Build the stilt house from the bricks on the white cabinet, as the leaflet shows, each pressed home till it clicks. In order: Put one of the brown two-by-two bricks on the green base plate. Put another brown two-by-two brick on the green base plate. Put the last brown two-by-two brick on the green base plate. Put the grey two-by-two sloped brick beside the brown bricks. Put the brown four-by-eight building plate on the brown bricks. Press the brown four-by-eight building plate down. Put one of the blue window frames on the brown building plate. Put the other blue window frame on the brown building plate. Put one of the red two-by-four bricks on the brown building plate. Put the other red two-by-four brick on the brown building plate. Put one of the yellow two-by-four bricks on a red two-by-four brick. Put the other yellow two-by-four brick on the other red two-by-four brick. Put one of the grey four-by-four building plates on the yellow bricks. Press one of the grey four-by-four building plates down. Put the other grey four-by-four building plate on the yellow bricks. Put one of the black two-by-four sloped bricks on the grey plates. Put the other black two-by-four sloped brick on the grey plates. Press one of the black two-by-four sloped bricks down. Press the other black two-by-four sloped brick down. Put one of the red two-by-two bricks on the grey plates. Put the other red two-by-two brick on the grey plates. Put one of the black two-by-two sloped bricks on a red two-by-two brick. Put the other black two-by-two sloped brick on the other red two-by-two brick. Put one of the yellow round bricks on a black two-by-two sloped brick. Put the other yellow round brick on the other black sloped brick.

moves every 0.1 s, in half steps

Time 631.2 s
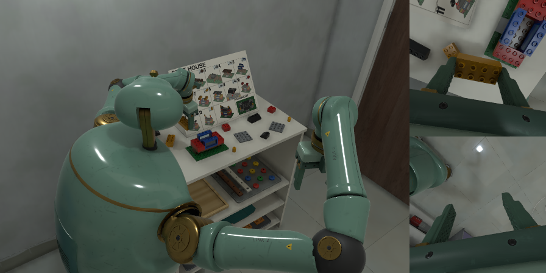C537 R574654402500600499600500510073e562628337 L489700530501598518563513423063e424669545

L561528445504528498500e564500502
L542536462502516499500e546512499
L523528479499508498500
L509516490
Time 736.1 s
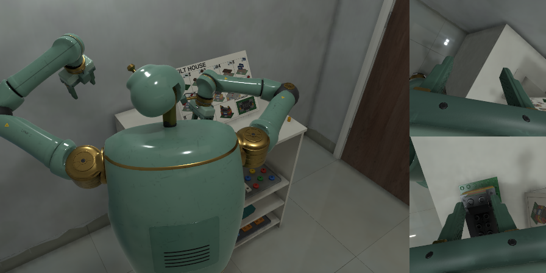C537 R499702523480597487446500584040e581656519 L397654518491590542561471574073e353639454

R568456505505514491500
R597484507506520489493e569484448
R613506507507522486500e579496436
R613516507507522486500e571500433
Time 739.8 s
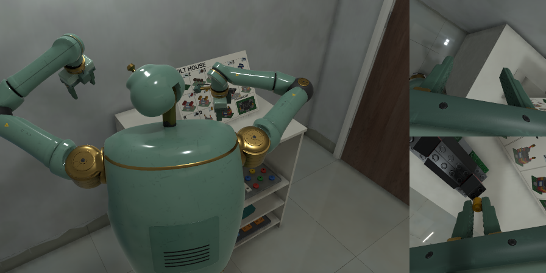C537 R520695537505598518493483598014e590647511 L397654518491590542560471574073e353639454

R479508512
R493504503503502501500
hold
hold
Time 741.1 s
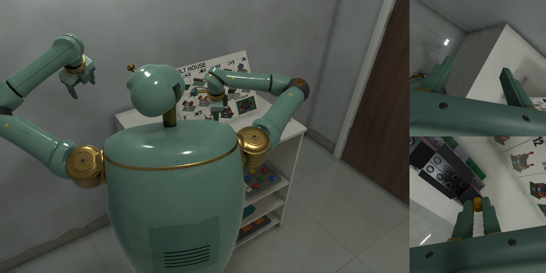C537 R518699538505598520493480598014e587649514 L397654517491590542561471574073e353639454

R503504507
R501504506494502501500
R500504504487500501500
R502504504482500504500
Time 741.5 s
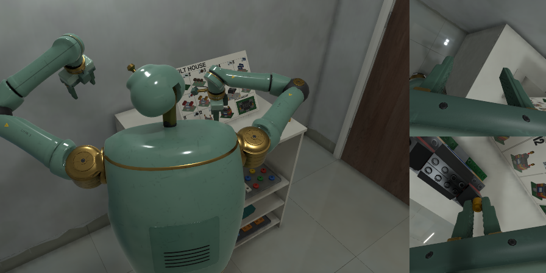C537 R519699539504599516493485599014e587649514 L397654517491590542561471574073e353639454

R502506504480500504500
R502508504480500504500
R501510502484500503500
R501514502492500501500
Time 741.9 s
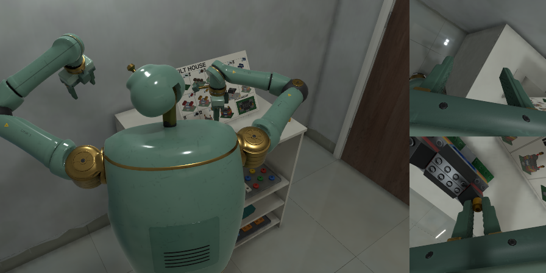C537 R519700540501600503493497600014e586650515 L397654517491590542561471574073e353639454

R501516502
hold
hold
R500506500
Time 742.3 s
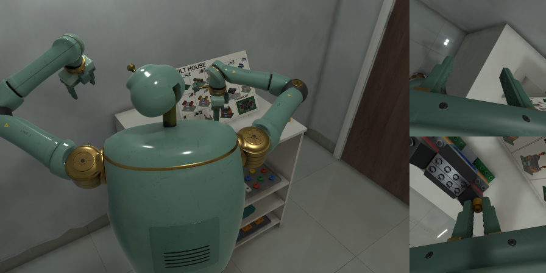C537 R519700540501600501493499600015e586651515 L397654517491590542561471574073e353639454

R500500500
R500498500
hold
hold
R502498499500500500514
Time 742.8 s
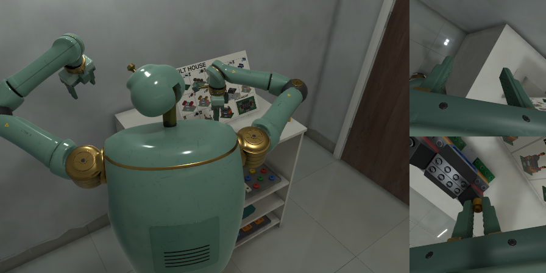C537 R519700540501600501493499600014e586650515 L397654518491590542560471574073e353639454

R502498499500500500510
hold
hold
R499486498
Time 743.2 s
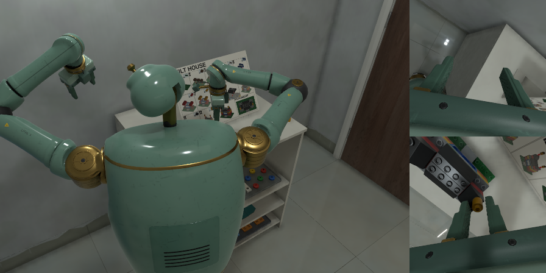C537 R519700540501600501493499600024e586650515 L397654518491590542561471574073e353639454

R499464498
R499458498
R499472498
R500490500498500501475
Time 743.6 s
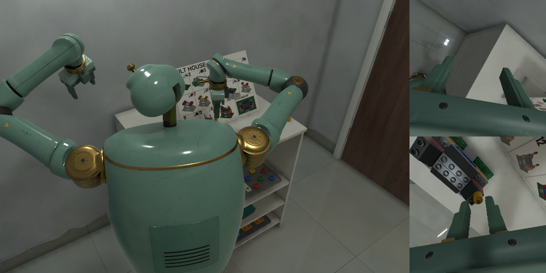C537 R519693540501600501493499600024e585647514 L397654518491590542561471574073e353639454

R500502500
R500508500
R499512498
R499514498
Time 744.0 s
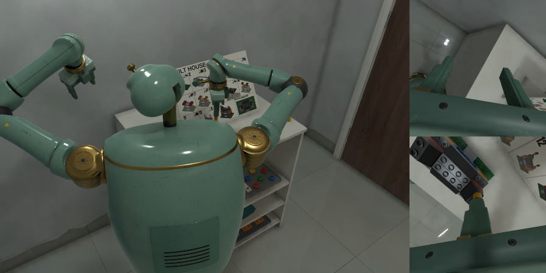C537 R519695540501600500493500600000e585648514 L397654518491590542561471574073e353639454

R500516500
R500516500
R502518499
R502520499
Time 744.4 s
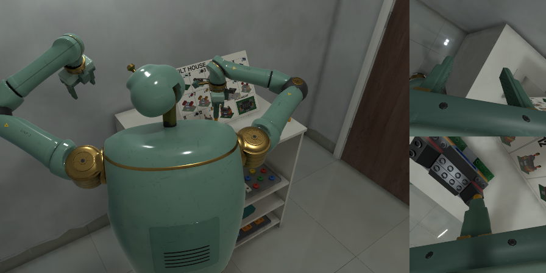C537 R518696540501600501494499600000e586649514 L397654517491590542561471574073e353639454

hold
R502512499
R502500499
R502498499
R500506500
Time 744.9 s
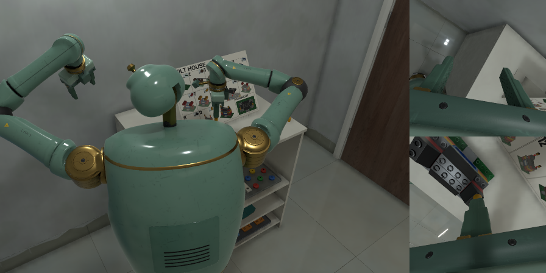C537 R518696540501600500493500600000e585648515 L397654518491590542560471574073e353639454

R499514498
R499518498
R501520497
hold
R501512497
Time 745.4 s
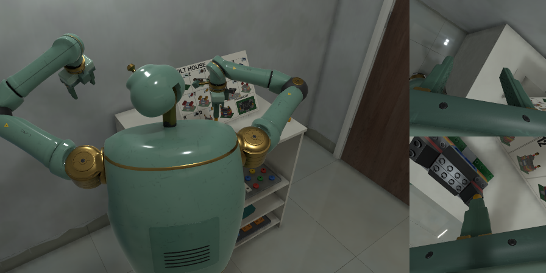C537 R518696540501600501494499600000e586649514 L397654517491590542561471574073e353639454

R500496500
R499488498
R499488498
hold
